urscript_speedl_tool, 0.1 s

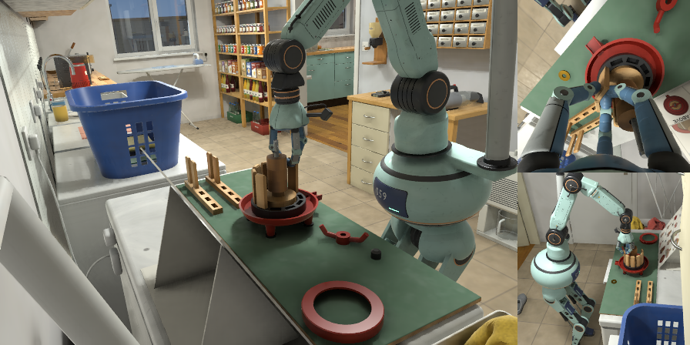R 64 316 933, 4 100 4, -70 6 -72, 5, tips 0 -13 146, 5 8 143, -6 8 143. Base. Camera 473, -2 34 94, 100 6 0

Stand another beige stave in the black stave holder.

speedl(in_tool([-0.001, 0.004, 0.028, 0.00, 0.00, 0.00]), a=5)
rq_move(255)
set_thumb([0.000, 0.000, 0.000])
set_index([0.000, 0.000, 0.000])
set_middle([0.000, 0.000, 0.000])
set_base([0.000, 0.000, 0.00])
